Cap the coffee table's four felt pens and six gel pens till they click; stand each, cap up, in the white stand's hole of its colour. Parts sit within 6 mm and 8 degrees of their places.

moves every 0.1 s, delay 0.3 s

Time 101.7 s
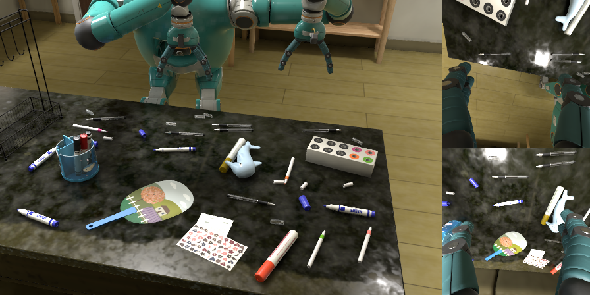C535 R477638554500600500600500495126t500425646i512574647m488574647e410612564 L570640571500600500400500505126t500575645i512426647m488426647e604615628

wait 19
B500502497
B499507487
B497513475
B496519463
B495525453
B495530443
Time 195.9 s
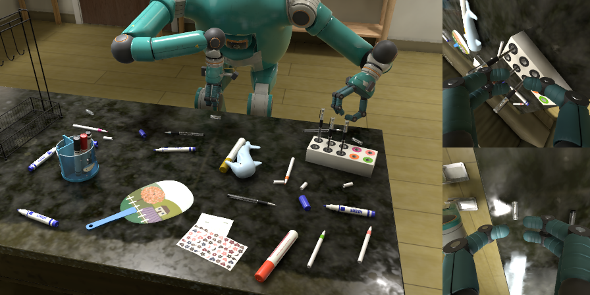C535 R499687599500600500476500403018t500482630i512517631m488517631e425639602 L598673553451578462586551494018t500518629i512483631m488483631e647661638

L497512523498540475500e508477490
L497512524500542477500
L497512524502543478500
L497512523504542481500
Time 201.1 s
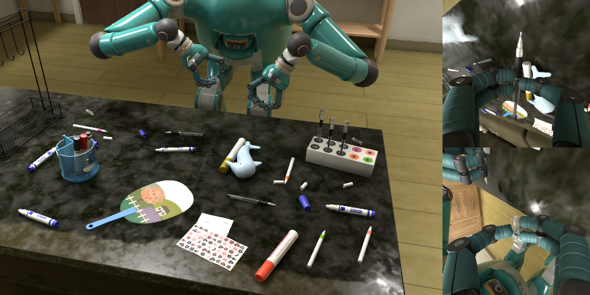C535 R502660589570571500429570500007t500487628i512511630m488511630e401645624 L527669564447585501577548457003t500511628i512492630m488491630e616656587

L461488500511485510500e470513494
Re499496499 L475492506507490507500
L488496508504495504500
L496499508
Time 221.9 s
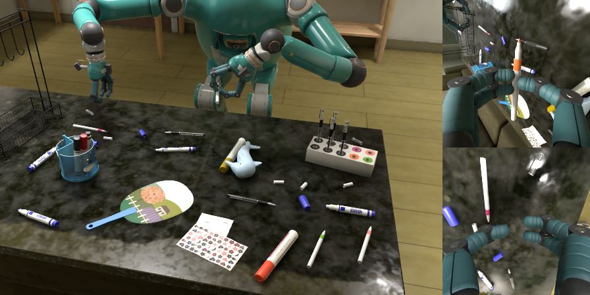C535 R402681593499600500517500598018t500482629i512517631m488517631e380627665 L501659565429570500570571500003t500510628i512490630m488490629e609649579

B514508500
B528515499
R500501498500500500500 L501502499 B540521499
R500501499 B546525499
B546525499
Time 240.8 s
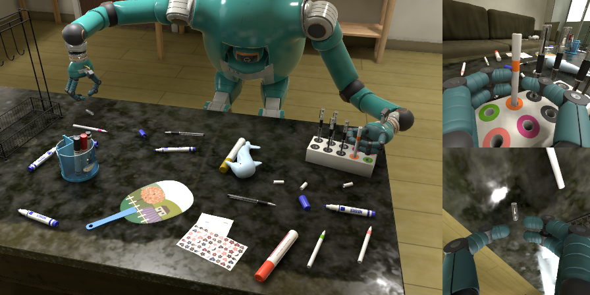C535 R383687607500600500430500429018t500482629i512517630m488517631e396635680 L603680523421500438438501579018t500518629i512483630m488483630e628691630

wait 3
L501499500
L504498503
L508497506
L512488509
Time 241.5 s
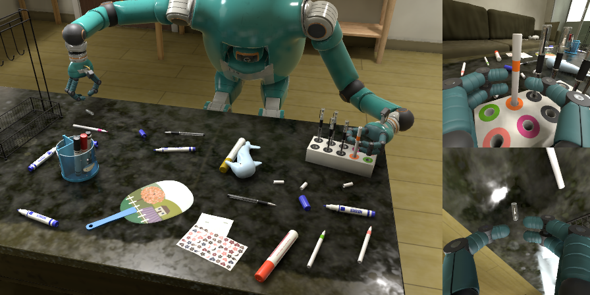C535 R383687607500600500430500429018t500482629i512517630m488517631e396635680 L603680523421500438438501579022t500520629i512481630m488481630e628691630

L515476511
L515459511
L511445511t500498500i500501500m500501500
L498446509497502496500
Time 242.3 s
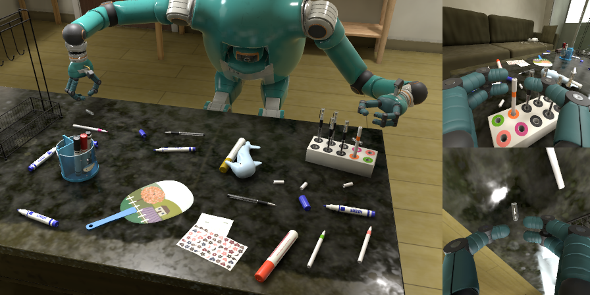C535 R383687607500600500430500429018t500482629i512517630m488517631e396635680 L609655530420502440440506580020t500519629i512482630m488482630e641681632

L437498502482515473500t500501501m500500501
L437497502481517474500
L436496501481519474500
L436496500481520475500
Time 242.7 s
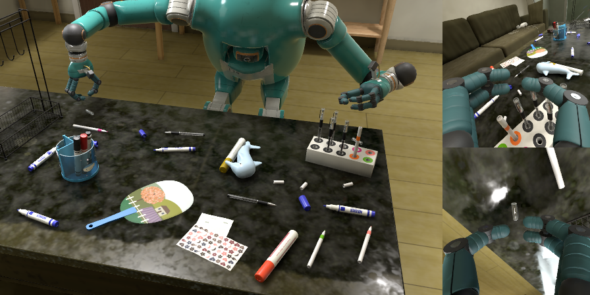C535 R383687607500600500430500429018t500482629i512517630m488517631e396635680 L587650531415520451462542582016t500516629i512484630m488484630e645677621

L435497500482521477500
L438498501483522480500e493467428
L442498503483523482500e483469430
L445498502484523483500e473471433
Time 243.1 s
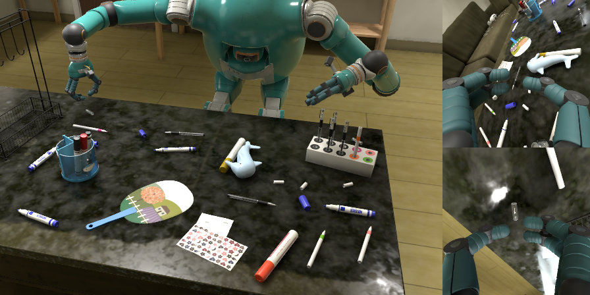C535 R383687607500600500430500429018t500482629i512517630m488517631e396635680 L559649532415540467506571571018t500518630i512483630m488483631e649666595

L447498500485522485500e457484437
L446498499486523486500e442495441
L443500502489523486500e435493446
L441502508493520486500
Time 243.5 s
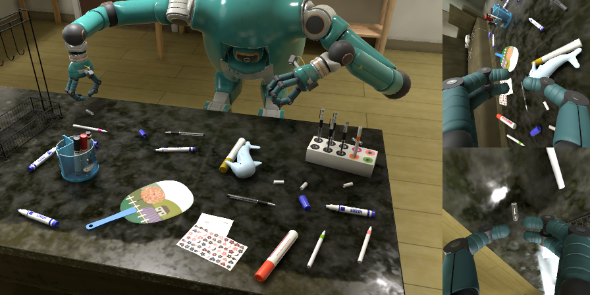C535 R383687607500600500430500429018t500482629i512517630m488517631e396635680 L535649534419556483546578543018t500518630i512483630m488483631e637655566

L444508517501509485500
L448514526510495483500e434481470
L451520534517480481500e431483478
L454525539520470480500
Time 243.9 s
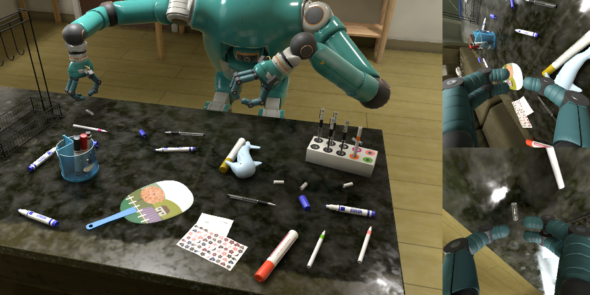C535 R383687607500600500430500429018t500482629i512517630m488517631e396635680 L510650536429571498570570515018t500518630i512483630m488483631e609650546

L456527541519466480500
L457526542517464480500e423490504
L458528540514463480500e429479507
L461531537511462480500e435474511
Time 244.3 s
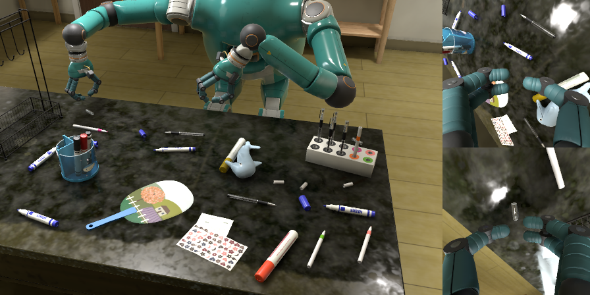C535 R383687607500600500430500429018t500482629i512517630m488517631e396635680 L490660552453588500575540552018t500518630i512483630m488483631e577645540

L470536529508463481500e445485517
L480538519505467483500e457501521
L489532510503475488500e473504516
L496524505501483492500e486498508
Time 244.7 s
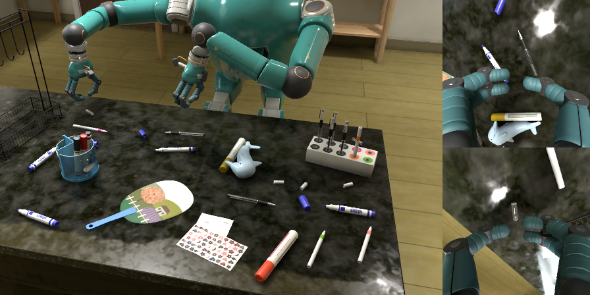C535 R383687607500600500430500429018t500482629i512517630m488517631e396635680 L474673568483598499542508590018t500518630i512483630m488483631e549637546

L499512501500492497500e495496502
hold
hold
L500499500500500500500
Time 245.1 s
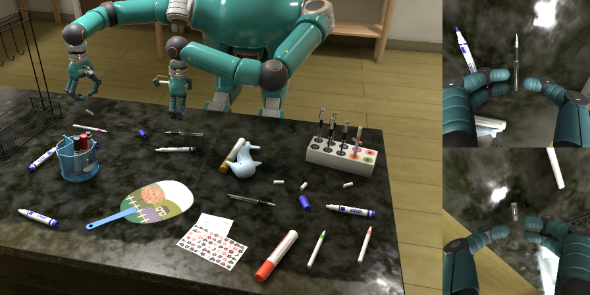C535 R383687607500600500430500429018t500482629i512517630m488517631e396635680 L470686572500600500511500599018t500518630i512483630m488483631e541637550

hold
L500500500
R500504500500499500500
R500508501
R500507501
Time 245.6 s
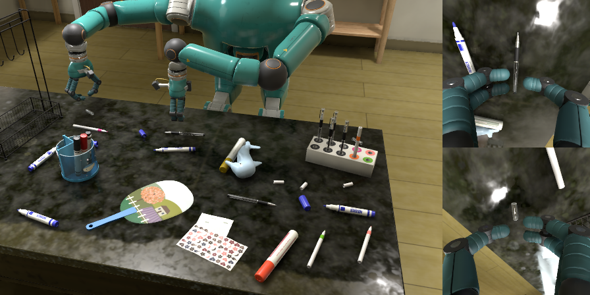C535 R383687607500600500430500429018t500482629i512517630m488517631e396635680 L470686572500600500510500599018t500518630i512483630m488483631e541637550

hold
hold
R500500500
hold
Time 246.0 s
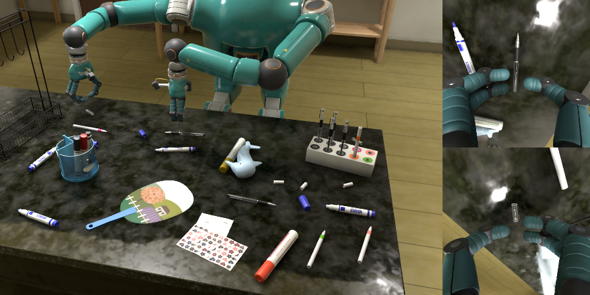C535 R383689607500600500431500428018t500482629i512517630m488517631e396636681 L470686572500600500510500599018t500518630i512483630m488483631e541637550

hold
R500501500
R500511500500499500500 L500504500
R499522500500498500500 L500510500
R499526500500498500500 L500518500
R500524501500498500500 L500524500
R501520501 L500527500
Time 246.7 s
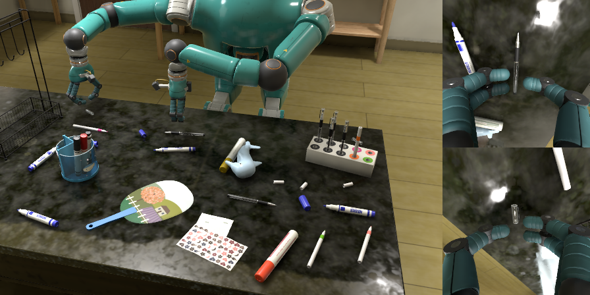C535 R383694607500600500431500427018t500482629i512517630m488517631e396637681 L470688572500600500510500599018t500518630i512483630m488483631e541638550

R501515500 L500526501
R501510500 L500522500
R500507500t500503500i500497500m500497500 L500516501
R500504500t500505500i500495500m500495500 L500510500
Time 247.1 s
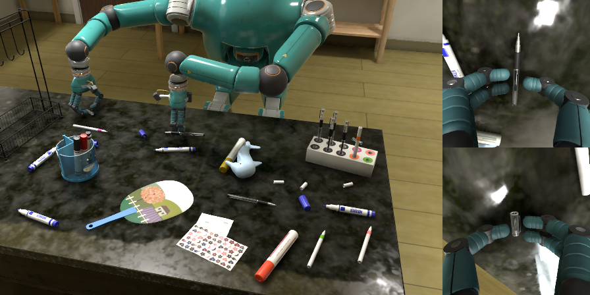C535 R383703607500600500433500426018t500482629i512517630m488517631e397639681 L470699572500600500510500599018t500518630i512483630m488483631e542644552

R500505500 L500506500t500497500i500503501m500504500
Ri500496501m500496501 L500504500t500495500i500504501m500505500
R500505501t500499500i500500501m500500501 L500503500i500505500m500505500
Rt500500499i500499499m500499499 Lt500496500i500505500m500505500
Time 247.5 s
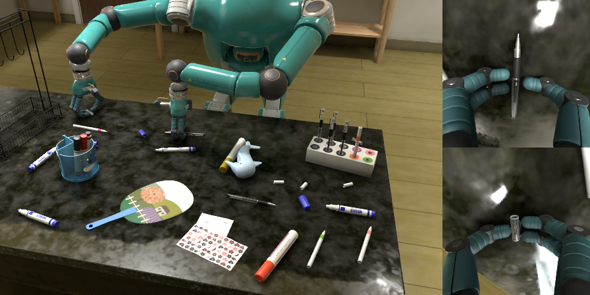C535 R383704607500600500433499426011t500486629i512514630m488514630e397640681 L470704572500600500510500599017t500517630i512484630m488484631e542647553

Rt500502498i500498498m500498498 Lt500497500i500505500m500505500
Ri500498499m500498499 L500503500t500502500i500505500m500505500
Rt500503500 Lt500499499i500501499m500501499
Lt500493495i500505496m500505496
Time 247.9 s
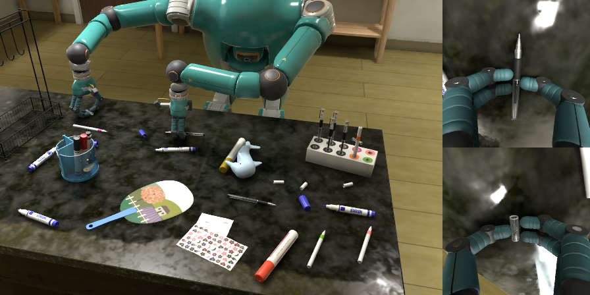C535 R383704607499600499433499426011t500485628i512513629m488513629e397640680 L470704572500600500510500599007t500513629i512489631m488489631e542647553

Lt500486491i500509494m500509494
Lt500485490i500511493m500511493
R500502501 L500500501i500512494m500512494
R500499501 L500496500t500487492
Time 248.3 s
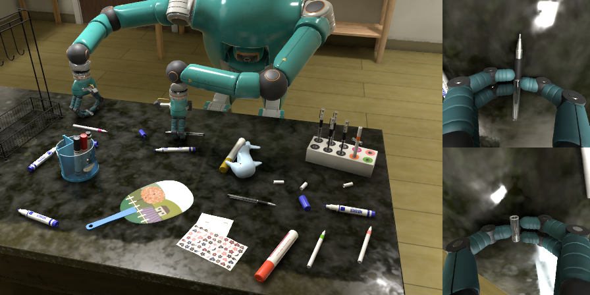C535 R383704607500600500433499426010t500486628i512513629m488513629e397640681 L470704572500600500510500599004t500512628i512490629m488491629e542647553

R500491501 L500487500e500491496
R501483501 L501478499500501501500e501486494
R509475498500501498500i500497499m500497499 L506471493500507504500e511485488
R518471495500503496500t500502499 L513466485499515507500
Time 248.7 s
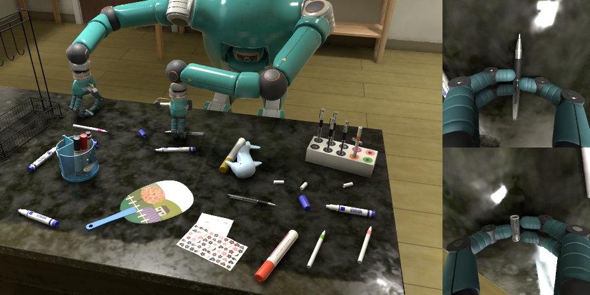C535 R383703607500600500433500426009t500487628i512513630m488513630e397639681 L470702572500600500510500599003t500511628i512491629m488491629e542645552

R530474489500506495500 L524464474497525513500
R542480485501508493500 L532465467495533518500
R550484482501510491500i500497499m500497499 L539467460492539520500
R554485480501511489500 L541467456488542522500
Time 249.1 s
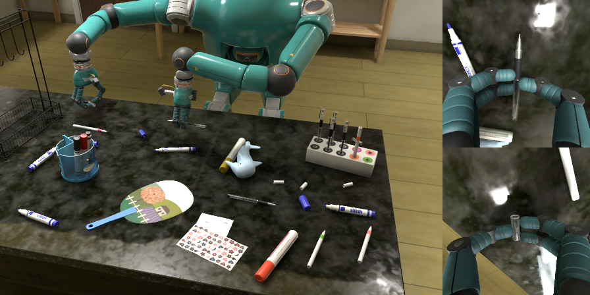C535 R390692605505600499429503429008t500487628i512513630m488513630e396637680 L475688566488599499531505595003t500511628i512491629m488491629e553639544

R555486479502511489500 L541468457484541522500
R554486480503510489500 L539470459482538521500e582491505
R552486480503510489500 L537471462480534520500
R552485480502510490500 L535472466479531519500
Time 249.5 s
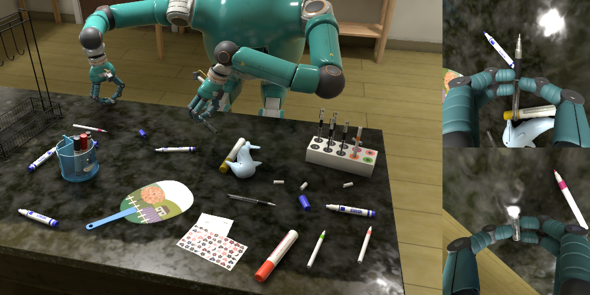C535 R413685597518598499421514441008t500487628i512512630m488512630e393636670 L492673548456590499572536559003t500511628i512491629m488491629e589636538

R554485479502510490500e493477466 L527478477482524515500
R556486479503510489500 L518484489486516511500
R551487480504510489500 L509492499492509506500
R545489482503508490500 L504497504
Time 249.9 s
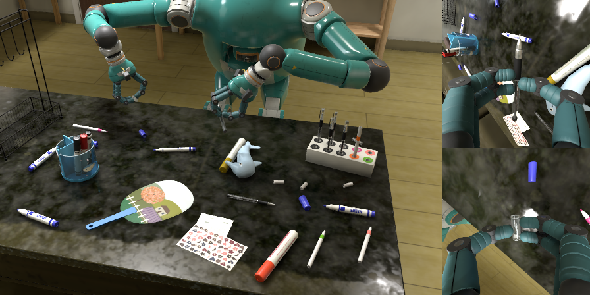C535 R437678588532595500416528454008t500487628i512512630m488512630e389629657 L505661534433575500574566510003t500511628i512491629m488491629e617633544

R537490484502507492500e508439468 L500499505
R529491487502506494500e517425471 L500500503500500500500
R524493489501505495500e521438474
R523495489501504495500e519461476
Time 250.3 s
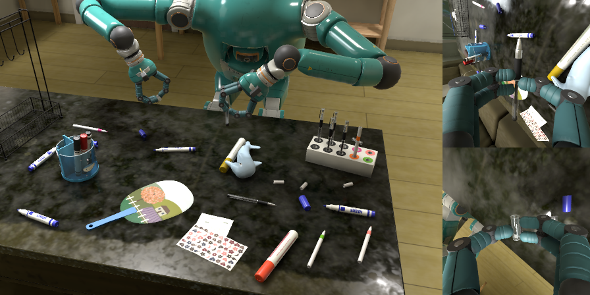C535 R456673581544590500416542466008t500487628i512512630m488512630e390607641 L508659535429571501571571500003t500511628i512491629m488491629e621633546

R523495490501504495500
R525494490502505495500
R537490487503506492500
R551488484505508490500e519490465
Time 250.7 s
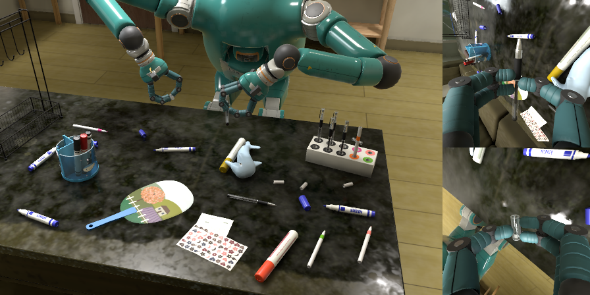C535 R467671576550587500416548473008t500487628i512512630m488512630e398587630 L508659535429571501571571500003t500511628i512491629m488491629e621633546

R555488482506509490500e517499464
R554487480506508490500e515507465
R552486479505508490500e516511466
R548487479505507490500t500502500i500496498m500496498e514514469
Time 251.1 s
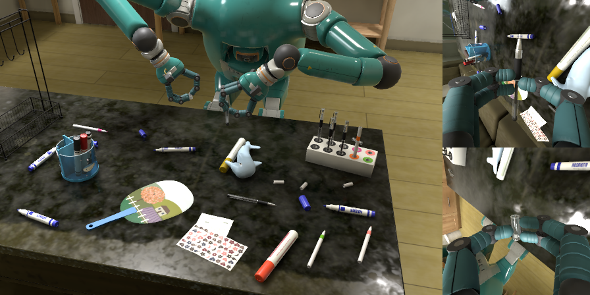C535 R486666570560580500420559486008t500487628i512512630m488512630e406582617 L508659535429571501571571500003t500511628i512491629m488491629e621633546

R536490479504506492500e512513475
R522494480503504495500e508513482
R511497485e504511489
R503499490e500508495
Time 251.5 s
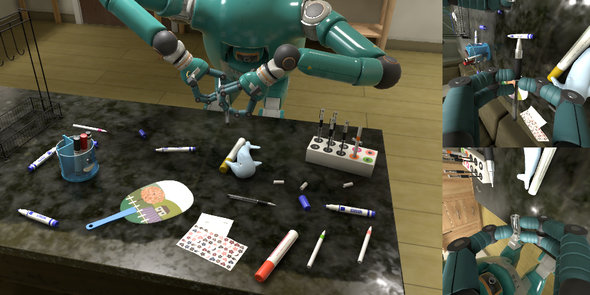C535 R506661561569572500428569499008t500487628i512512630m488512630e413587603 L508659535429571501571571500003t500511628i512491629m488491629e621633546

Re499503499
R500500498
hold
hold
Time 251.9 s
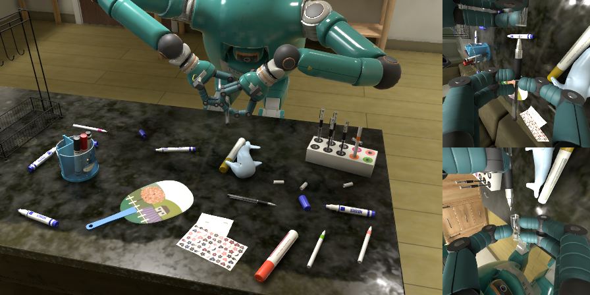C535 R509660556571571499429571501008t500487629i512512630m488512630e414590600 L508659535429571501571571500003t500511628i512491629m488491629e621633546

hold
L499501501
L498503502
L498503503
L499501504
L500500505
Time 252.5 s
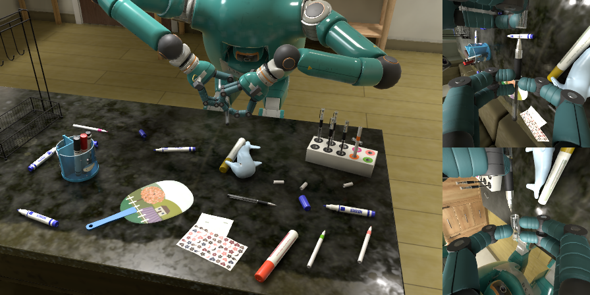C535 R509660556571571499429571501008t500487629i512512630m488512630e414590600 L507659535429571501571571500003t500511628i512491629m488491629e621633546

L500500506
L500500506
L500500505
L500500505
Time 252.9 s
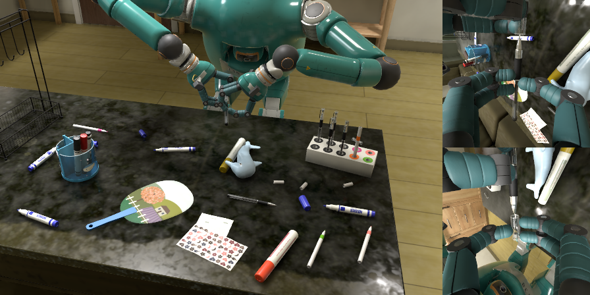C535 R509660556571571499429571500008t500487629i512512630m488512630e414590600 L507660537429571501571571500003t500511628i512491629m488491629e621634546

L500500505
L501500506
L501500506
L500500506
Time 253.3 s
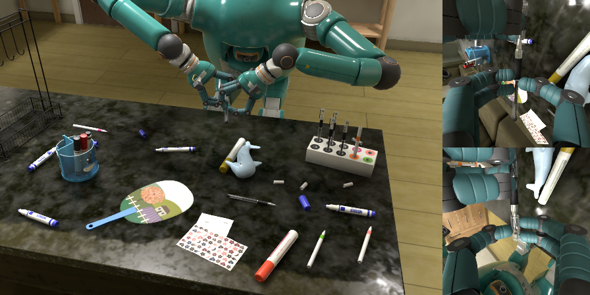C535 R509660556571571499429571500008t500487629i512512630m488512630e414590600 L507660540429571501571571500003t500511628i512491629m488491629e621634546

L500500505
L500499505
L501499505
L500500506
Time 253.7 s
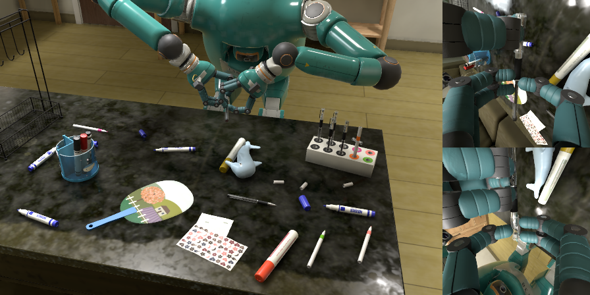C535 R509660556571571499429571500008t500487629i512512630m488512630e414590600 L507660542429571501571571500003t500511628i512491629m488491629e622634546

L500501507
L499500503
L499500498
L500500495
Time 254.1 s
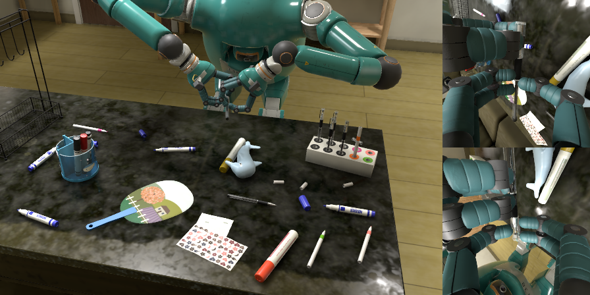C535 R509660557571571500429571500008t500487629i512512630m488512630e414590600 L507659544429571500571571500003t500511628i512491629m488491629e622634546

L500500494
R500500501 L500500495
hold
hold
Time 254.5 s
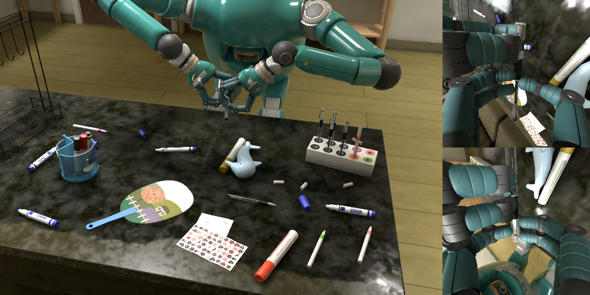C535 R509660556571571499429571500008t500487629i512512630m488512630e414590600 L507659543429571501571571500003t500511628i512491629m488491629e622634546

R500500500
hold
hold
L500500499
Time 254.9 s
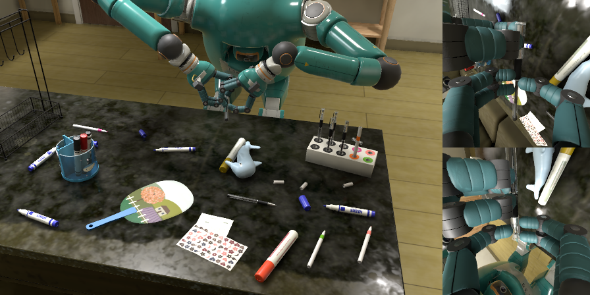C535 R509660556571571499429571501008t500487629i512512630m488512630e414590600 L507659543429571501571571500003t500511628i512491630m488491630e621634546

hold
R500500500
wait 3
Rt500501500i500498499m500497499
Ri500499500m500499500
Rt500499500i500501500m500501500
Rt500497500i500503500m500503500
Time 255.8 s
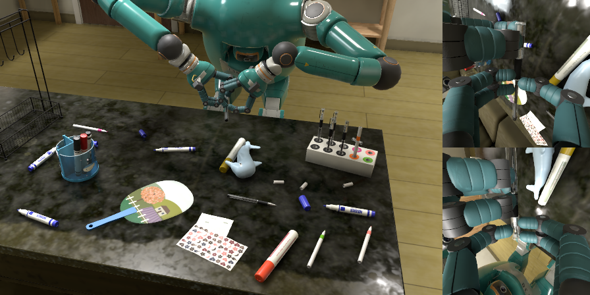C535 R509660555571571499429571501007t500487629i512511629m488512630e414590599 L507659542429571501571571500003t500511628i512491630m488491630e621634546

Rt500496500i500504500m500504500
Rt500494500i500506500m500506500
Ri500506501
hold
hold
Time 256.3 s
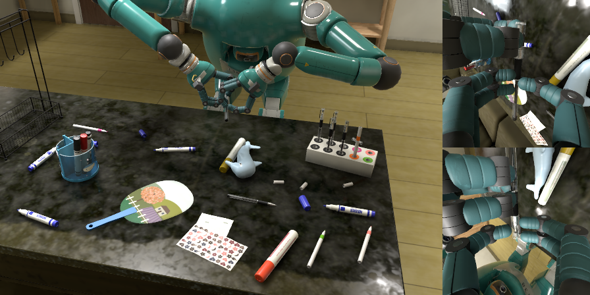C535 R509660556571571499429571501013t500484629i512514630m488515631e414590599 L507659542429571501571571500003t500511628i512491630m488491630e621634546

Rm500501500 Lt500487492i500512493m500512493
hold
R500500502
R499499503e495504503
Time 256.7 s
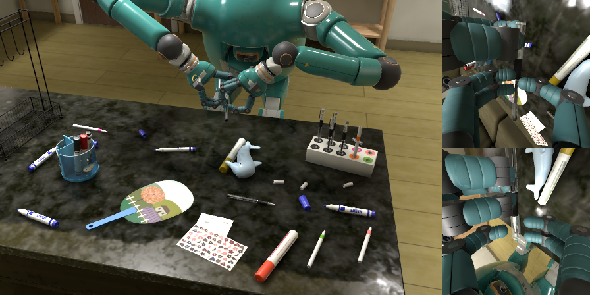C535 R509660556571571499429571500021t500480629i512518630m488518631e414590599 L507659542429571501571571500003t500511628i512491630m488491630e621634546

R494495502
R487493501499499500500t500501500m500499500 L502497499502498501500
R477493502497497502500t500504499i500498499m500497499e483508516 L508491496505491503500
R465497505494494505500t500501500i500499500m500499500e479510522 L516484492509483506500
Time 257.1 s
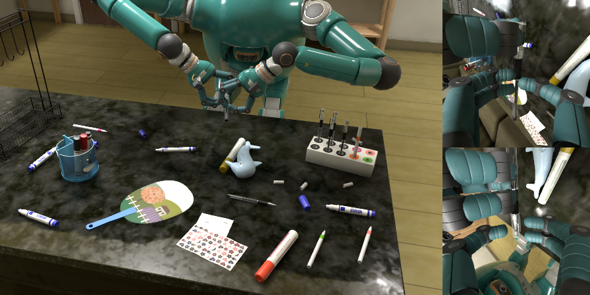C535 R508659556571571499429571501022t500480629i512519630m488519631e412591601 L507660542429571501571571500003t500511628i512491630m488491630e621634546

R452504507491490509500t500503499i500497499m500497499 L525475487515474510500
R444510510489486511500t500499501i500500501m500500501 L532469483520467514500
R440514511489484512500t500501500i500499500m500499500 L535464480523465518500
R439516512489484513500t500499501i500500501m500501501 L535462479525465521500
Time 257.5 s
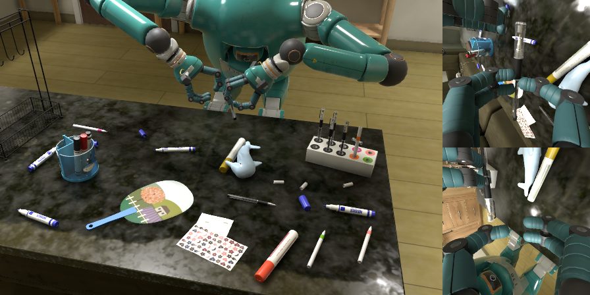C535 R493658558565576499425565488018t500482629i512517630m488517630e404594610 L514653538424565492561575526003t500511628i512491630m488491630e631631551

R442515511490484513500 L534462478526466524500
R447515511491484511500 L532464480525469524500e531456541
R454514509493485510500 L527469483522476522500
R459513508494487509500 L524473486518481521500
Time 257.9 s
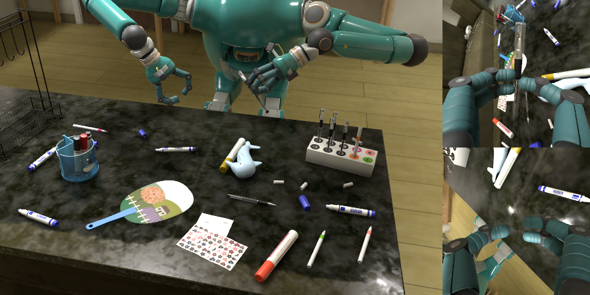C535 R468664563551586499421547461018t500482629i512517631m488517631e397596624 L528636529417547471513567573003t500511628i512491630m488491630e648619567

R464511507495488509500 L522478487515483519500
R471509506496491507500 L518485492511488514500
R478507504497493505500 L516493497507493509500
R480506504498494505500 L516495498505495508500
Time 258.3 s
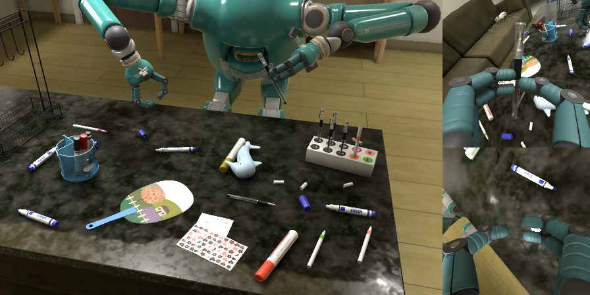C535 R449670567540592500425532442018t500482629i512517631m488517631e393598632 L539624522416532455470541586003t500511628i512491630m488491630e654597582

R481505504498494505500 L516496499505495508500
R481506504498494504500 L515497499505494508500
R481506504498493504500 L516497500505494507500
R479506504498493505500 L520501502503495506500
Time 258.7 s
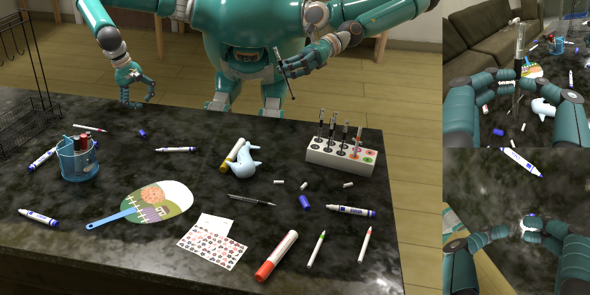C535 R440673569533594500430524433018t500482629i512517631m488517631e392600636 L546621521417526451458529586003t500511628i512491630m488491630e656591590

R477506504498493505500 L524506505502496506500
R476507504498492505500 L525508507501497505500
R477507505498492505500 L524509507501497505500
R475508505498492506500 L526510508501497505500
